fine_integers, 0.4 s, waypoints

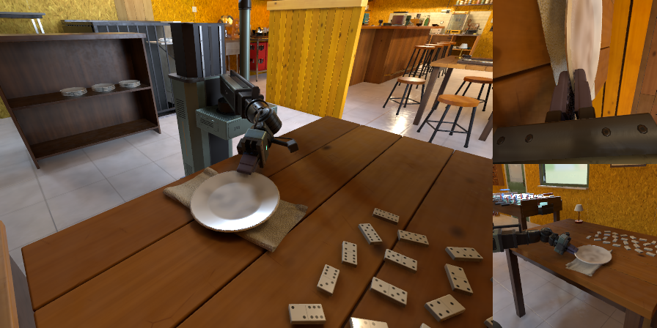R 534 -386 36, 36 -84 -40, 16 -37 92, 5. Camera 906 -750 359, -62 61 -50, 70 71 1
53442,-38601,3637,19506,3993,2570,485

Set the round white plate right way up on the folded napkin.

53472,-38641,3192,19773,4038,2545,3025
